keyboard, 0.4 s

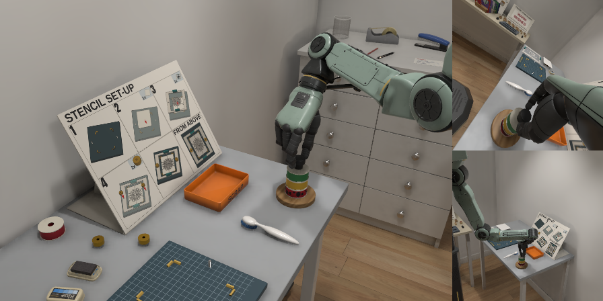R 174 542 897, 0 100 0, -65 0 -76, 21, tips 20 28 149, 20 83 150, 9 54 76, -13 52 68. Camera 658, 0 50 86, 100 0 0

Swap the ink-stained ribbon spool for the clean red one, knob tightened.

> d1 f1 e39 x1 thumb 0 1 0 index 0 2 0 middle -1 -1 12 ring 0 -3 10
